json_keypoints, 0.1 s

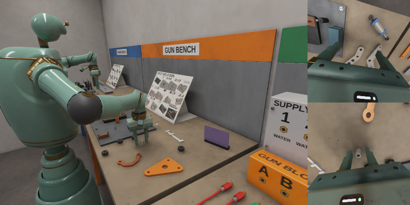R 385 -361 869, 0 0 -100, -99 12 0, 39. L 324 299 1044, 0 0 -100, 0 100 0, 110. Base. Camera 117 -1027 1287, 44 85 -30, 88 -48 -6
{"right": {"points": [384.5, -361.1, 989.5, 414.5, -364.6, 869.6, 355.7, -357.2, 869.4]}, "left": {"points": [324.4, 298.6, 1163.9, 324.3, 363.6, 1043.9, 324.3, 233.6, 1043.9]}, "base": [0.0, 0.0, 0.000]}

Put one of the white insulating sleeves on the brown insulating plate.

{"right": {"points": [384.7, -361.2, 989.1, 395.2, -362.2, 869.1, 375.4, -359.7, 869.0]}, "left": {"points": [324.4, 298.6, 1163.9, 324.3, 363.7, 1043.9, 324.3, 233.7, 1043.9]}}
